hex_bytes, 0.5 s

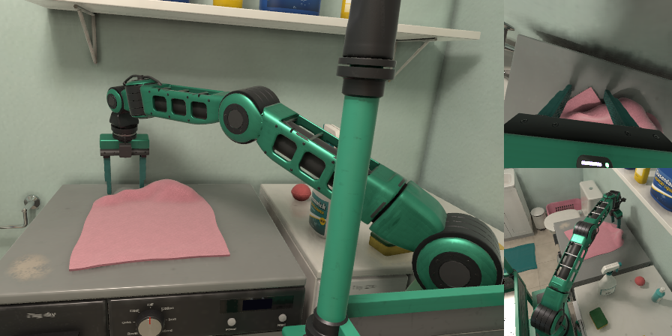R -349 398 1051, -7 98 17, 94 0 33, 80. Camera 1266, 2 28 96, 100 -7 0

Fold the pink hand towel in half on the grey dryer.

7CD8058058008008005CA
